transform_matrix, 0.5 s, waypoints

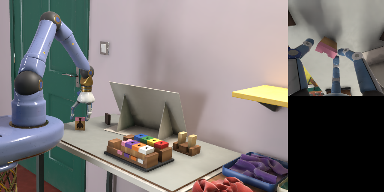R 451 117 77, -1 1 -100, 74 -67 -2, 49, tips 0 -71 147, 12 7 147, -11 7 146. Base. Camera -636 -1270 574, 73 65 -20, 67 -74 6
matrix: 0.674 0.738 -0.011 0.451 0.738 -0.674 0.012 0.117 0.002 -0.016 -1.000 0.077; gripper: 0.049; thumb: 0.000 -0.071 0.147; index: 0.012 0.007 0.147; middle: -0.011 0.007 0.146
base: 0.000 0.000 0.000

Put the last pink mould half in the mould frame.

matrix: 0.674 0.739 -0.011 0.451 0.739 -0.674 0.012 0.117 0.002 -0.016 -1.000 0.077; gripper: 0.022; thumb: 0.000 -0.045 0.148; index: 0.006 0.003 0.146; middle: -0.007 0.003 0.146
